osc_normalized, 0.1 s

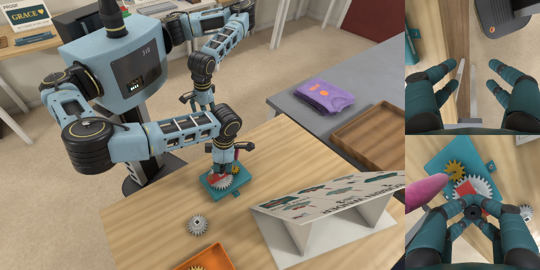R 495 -64 926, 0 0 -100, 56 -83 0, 0, tips 19 -4 130, 19 7 131, -19 5 131, -19 -6 131. L 319 85 955, 0 0 -100, -92 39 0, 46, tips 19 31 131, 19 -31 131, -19 -31 131, -19 31 131. Base. Camera 677 -405 1531, -39 53 -75, 82 57 -3

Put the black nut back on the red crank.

[0.000, 0.000, -0.012, 0.000, 0.000, 0.000, 0.99, 0.000, 0.000, 0.000, 0.000, 0.000, 0.000, 0.000, 0.000, 0.000, 0.000, 0.000, 0.000, 0.000, 0.000, 0.000, 0.000, 0.000, 0.000, 0.17, 0.000, 0.000, 0.000, 0.000, 0.000, 0.000, 0.000, 0.000, 0.000, 0.000, 0.000, 0.000, 0.000, 0.000, 0.000]
